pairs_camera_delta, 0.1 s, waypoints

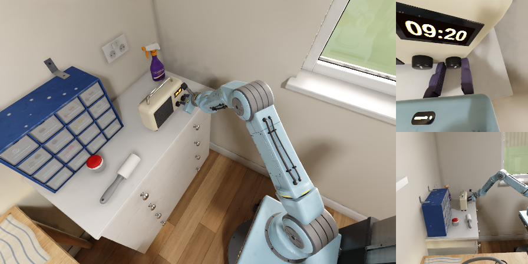R -65 -184 1033, -61 -27 74, 43 -90 3, 31. Base. Camera 1607, -2 -59 -81

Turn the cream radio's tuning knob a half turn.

position x=+1 y=+1 z=-2 grip=+1 | base forward=+0 left=+1 turn_left=+0.0
